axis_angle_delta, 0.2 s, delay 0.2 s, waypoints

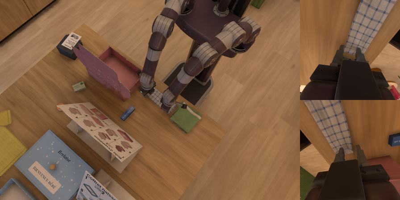R 506 -68 35, -6 0 -100, 99 -13 -6, 39. L 505 85 35, -7 0 -100, -99 -13 7, 39. Base. Camera 968 264 1355, -31 -20 -93, -63 78 4

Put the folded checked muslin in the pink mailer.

right position: 0.3 0.3 -0.7; rotation: 0.08 0.06 1.00 5.5
left position: 0.2 -0.3 -0.7; rotation: -0.03 -0.01 -1.00 7.1
base: 0.0 0.0 0.0
